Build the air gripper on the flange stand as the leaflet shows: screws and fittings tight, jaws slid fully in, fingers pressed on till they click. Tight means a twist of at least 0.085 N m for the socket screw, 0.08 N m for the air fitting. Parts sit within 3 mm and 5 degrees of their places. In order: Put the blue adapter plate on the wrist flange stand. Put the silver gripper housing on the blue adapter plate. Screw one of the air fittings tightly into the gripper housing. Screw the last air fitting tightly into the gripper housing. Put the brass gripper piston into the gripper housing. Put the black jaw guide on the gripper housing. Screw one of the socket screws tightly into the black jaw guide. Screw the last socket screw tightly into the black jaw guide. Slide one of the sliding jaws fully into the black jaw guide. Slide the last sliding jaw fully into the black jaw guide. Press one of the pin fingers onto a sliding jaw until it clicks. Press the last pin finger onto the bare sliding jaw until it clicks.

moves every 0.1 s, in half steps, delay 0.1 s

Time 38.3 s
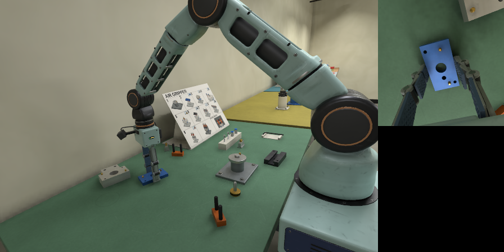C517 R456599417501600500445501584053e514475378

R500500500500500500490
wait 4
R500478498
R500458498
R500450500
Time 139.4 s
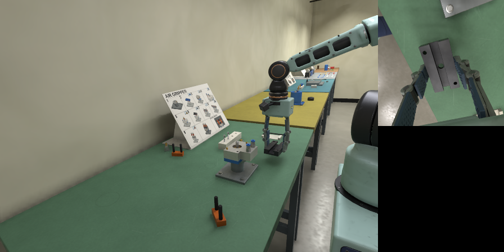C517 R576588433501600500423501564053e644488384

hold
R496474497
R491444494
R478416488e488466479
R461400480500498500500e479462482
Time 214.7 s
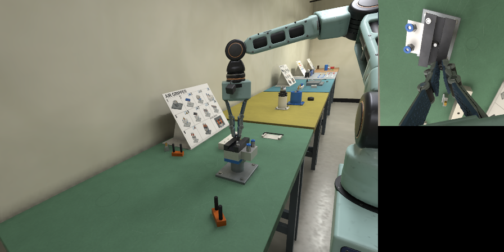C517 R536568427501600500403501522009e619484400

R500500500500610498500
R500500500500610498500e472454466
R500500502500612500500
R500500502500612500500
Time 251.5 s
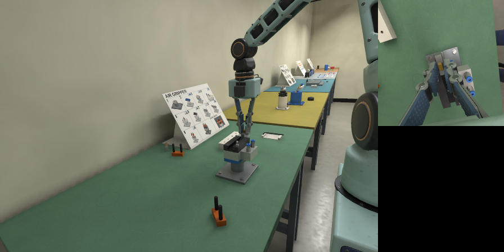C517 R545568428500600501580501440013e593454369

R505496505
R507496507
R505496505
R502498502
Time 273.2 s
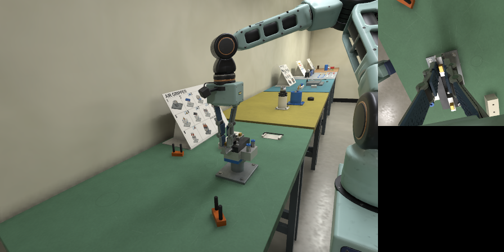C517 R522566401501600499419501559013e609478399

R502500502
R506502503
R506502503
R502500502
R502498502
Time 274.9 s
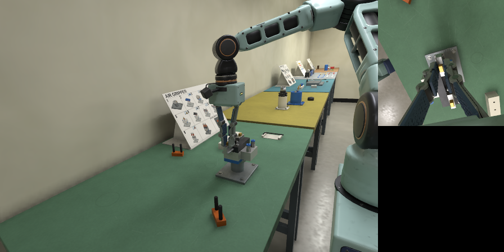C517 R524567403501600500420501560013e610479399

hold
hold
R506500511
R514500521e518512503
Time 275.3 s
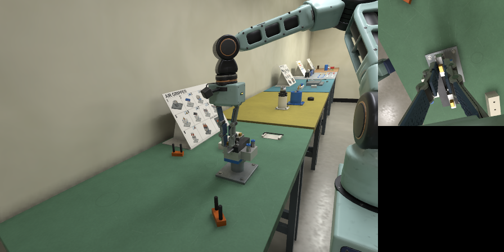C517 R524567404501600500420501560013e610479399

R519498526
R519496526
R520498524500498500500
R518500522
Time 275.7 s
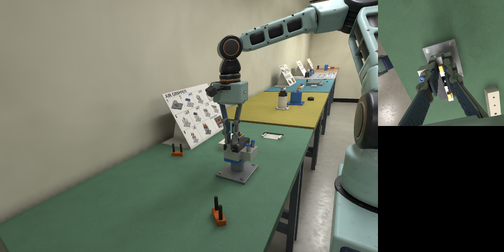C517 R528567409501600500420501560013e614481399

R511498514
R503498505
hold
hold
R502500502502500500514
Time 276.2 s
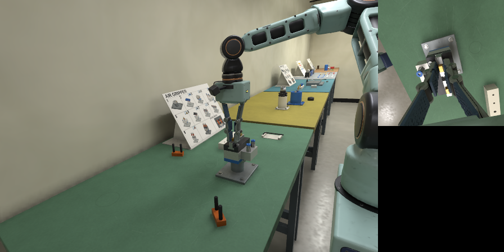C517 R530567411501600499419501559013e616482399

R502500502502500500511
hold
hold
hold
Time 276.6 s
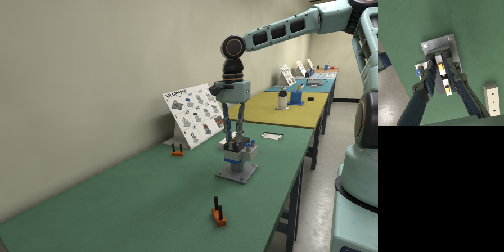C517 R530567412501600500420501559024e617482399

hold
R500482498
R497462493500504500500
R490462469500512500500
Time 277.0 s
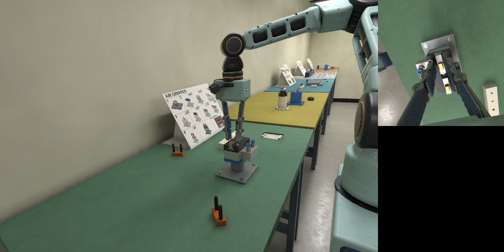C517 R530564411501600500420501560024e617481398

R477474442500522500540e481470482
R466492416500534500540
R461508399498542500540
R456522392498544500540
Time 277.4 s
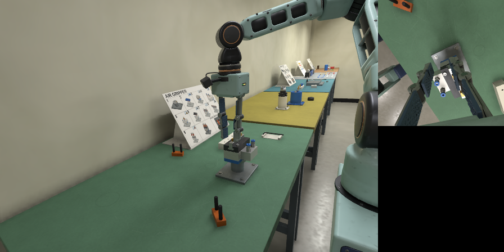C517 R525560397501600500433500575041e613474393

R456532392500546500528
R456544393500548502500
R457554398498546502500
R461562409498540502500e409474466
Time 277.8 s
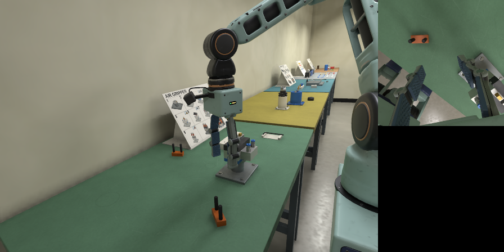C517 R516568373501600501464500593076e597462384

R468564426498530502500
R483558454498518502500
R492548480498508502500
R499528496
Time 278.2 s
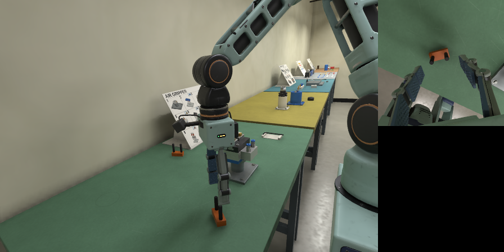C517 R510581360502600500483500598076e578458378

hold
hold
hold
hold
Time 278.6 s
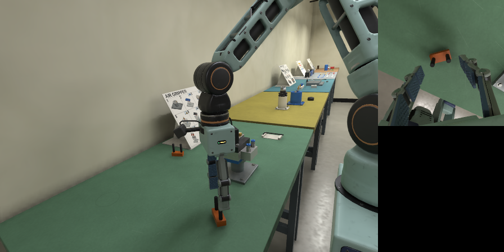C517 R510584360501600499483501599076e576459378

hold
R498516498
R497532495
R496536497
R498534500
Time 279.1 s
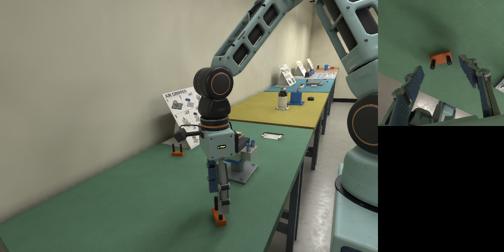C517 R510587359501600499483501598076e573460379

R498534500
R498532498
R500530498
R500528500e482514511
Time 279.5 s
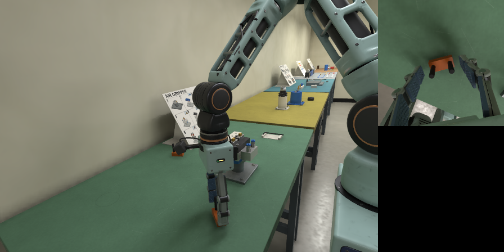C517 R510595359501600499483501599076e567463382

R500516502e490510508
Re498502502
hold
R498500500502500500460
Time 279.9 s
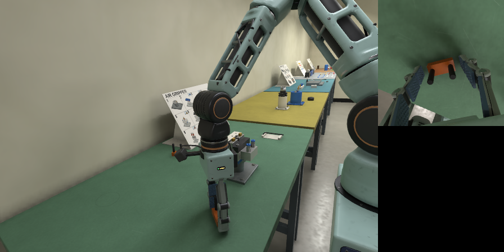C517 R510598359501600499483501598076e564465383

R498500500500500500460
R500500498500498500460
R500500500500500500460
R500500500500500500460
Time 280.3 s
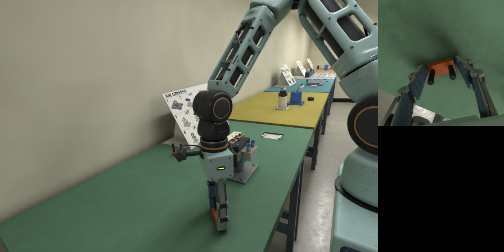C517 R509598359501600499482501598057e564465383

R500500500500500500490
R500500500500500500490
R500500500500500500490
hold
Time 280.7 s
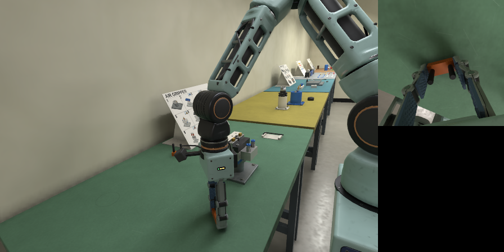C517 R509598359501600499482501598051e564465383

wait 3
R500478498
R498458498
R500452498
R500458500e533486490
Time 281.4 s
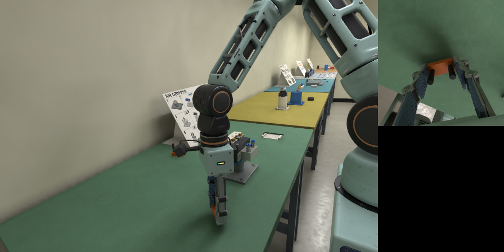C517 R509594359501600500482501598051e567462381

R500474500e521494498
R500492500
hold
hold
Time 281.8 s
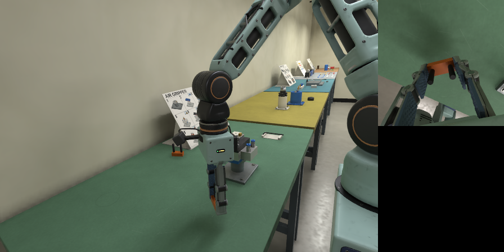C517 R509588359501600499482501598051e572460379

R507486518500494502500
R515470540500488502500
R524454564500478500500
R531446580500468498500e584510527
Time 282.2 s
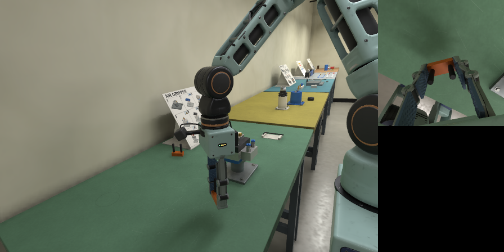C517 R510586361500600499479501598051e577460380

R538442589500462498500e595522535
R542440596500460500500
R540436598500460498500
R536432599502460498500
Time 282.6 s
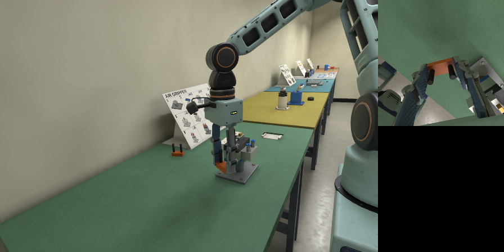C517 R518572382500600499452501588051e598464386

R536438595502460498500
R539448591500462498500
R535468580500466498500
R527490562502472498500
